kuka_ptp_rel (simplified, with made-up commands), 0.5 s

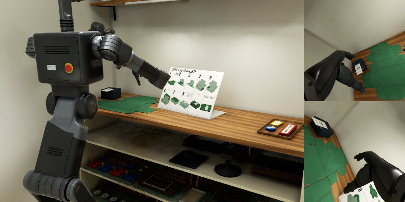R joints 50 30 -57 103 15 -68 34, 573 -100 1019, 38 -12 -92, 87 39 31, 96, tips 15 -12 123, 23 106 124, 6 106 125, -10 40 66, -22 39 60. L joints 66 9 -25 81 20 -104 24, 607 141 1171, -1 0 -100, -100 0 1, 96, tips 15 12 123, 23 -106 124, 6 -106 125, -10 -40 66, -21 -39 60. Torso joints 393. Base. Camera -1189 -927 1367, 89 37 -25, 38 -92 -3

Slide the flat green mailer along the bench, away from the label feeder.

R: PTP_REL {A1 0.47, A2 -0.85, A3 1.81, A4 2.03, A5 8.48, A6 -18.41, A7 14.90}
L: PTP_REL {A1 0.12, A2 -0.02, A3 0.01, A4 -0.05, A5 0.02, A6 -0.07, A7 -0.01}
SET_torso({t1 -0.9})
